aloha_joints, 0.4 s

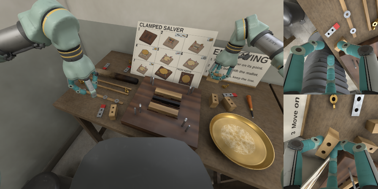R joints 88 47 -78 68 -138 123 5, 585 -397 882, 0 0 -100, -89 45 0, 17, tips 0 -25 146, 6 11 141, -6 11 141. L joints 97 45 -77 119 -123 129 8, 416 202 954, 0 0 -100, 94 -35 0, 33, tips 0 25 146, 21 -12 146, -21 -12 147. Torso joints 256. Base. Head 0 49. Camera 104 -1 1289, 66 0 -75, 0 -100 0
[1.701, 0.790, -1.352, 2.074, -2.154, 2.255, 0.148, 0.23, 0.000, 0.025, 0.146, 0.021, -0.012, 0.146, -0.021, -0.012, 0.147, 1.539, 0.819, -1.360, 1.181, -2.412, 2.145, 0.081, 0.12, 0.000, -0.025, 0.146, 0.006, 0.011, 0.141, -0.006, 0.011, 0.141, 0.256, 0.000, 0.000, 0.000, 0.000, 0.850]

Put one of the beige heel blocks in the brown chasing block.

[1.701, 0.791, -1.352, 2.074, -2.154, 2.255, 0.148, 0.23, 0.000, 0.025, 0.146, 0.021, -0.012, 0.146, -0.022, -0.012, 0.147, 1.598, 0.813, -1.389, 1.167, -2.411, 2.192, 0.050, 0.02, 0.000, -0.001, 0.135, -0.006, -0.003, 0.131, 0.006, -0.003, 0.131, 0.256, 0.000, 0.000, 0.000, 0.000, 0.850]
